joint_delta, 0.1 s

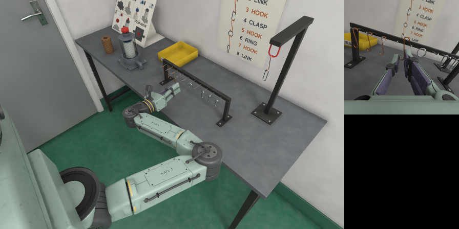R joints 18 83 -101 123 -11 -101 -100, 752 297 106, 100 9 0, 9 -96 28, 12. Torso joints 562. Base. Camera 316 -281 738, 38 54 -75, 78 -62 -5

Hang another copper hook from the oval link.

R585527511564516559494497 B500500500
